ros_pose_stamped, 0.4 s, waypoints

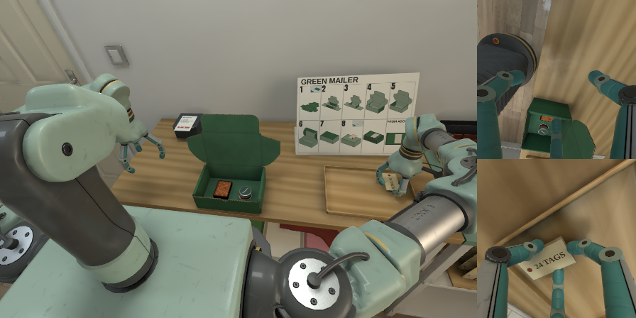R 542 -524 819, 0 0 -100, -47 88 0, 42, tips 0 -29 146, 22 12 144, -27 19 145. L 438 294 991, 0 0 -100, 70 71 0, 100, tips 0 58 147, 50 -29 146, -50 -29 146. Base. Camera -69 -185 1506, 70 21 -69, 19 -98 -11
right_pose: {position: {x: 0.5419, y: -0.5242, z: 0.8187}, orientation: {x: -0.243, y: 0.970, z: -0.002, w: 0.002}}
right_gripper: {position: 0.0418}
right_thumb: {thumb_x: 0.0000, thumb_y: -0.0290, thumb_z: 0.1459}
right_index: {index_x: 0.0218, index_y: 0.0123, index_z: 0.1436}
right_middle: {middle_x: -0.0266, middle_y: 0.0189, middle_z: 0.1453}
left_pose: {position: {x: 0.4376, y: 0.2938, z: 0.9906}, orientation: {x: -0.379, y: -0.925, z: 0.000, w: 0.001}}
left_gripper: {position: 0.1002}
left_thumb: {thumb_x: 0.0000, thumb_y: 0.0583, thumb_z: 0.1469}
left_index: {index_x: 0.0505, index_y: -0.0291, index_z: 0.1465}
left_middle: {middle_x: -0.0499, middle_y: -0.0291, middle_z: 0.1462}
base: {forward: 0.0000, left: 0.0000, turn_left: 0.000}

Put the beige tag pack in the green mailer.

right_pose: {position: {x: 0.5398, y: -0.5240, z: 0.8305}, orientation: {x: -0.243, y: 0.970, z: -0.001, w: 0.000}}
right_gripper: {position: 0.0268}
right_thumb: {thumb_x: 0.0000, thumb_y: -0.0128, thumb_z: 0.1399}
right_index: {index_x: 0.0130, index_y: 0.0077, index_z: 0.1408}
right_middle: {middle_x: -0.0123, middle_y: 0.0004, middle_z: 0.1379}
left_gripper: {position: 0.1005}
left_thumb: {thumb_x: 0.0000, thumb_y: 0.0585, thumb_z: 0.1461}
left_index: {index_x: 0.0506, index_y: -0.0291, index_z: 0.1461}
left_middle: {middle_x: -0.0503, middle_y: -0.0291, middle_z: 0.1462}
base: {forward: -0.0001, left: 0.0001, turn_left: 0.000}
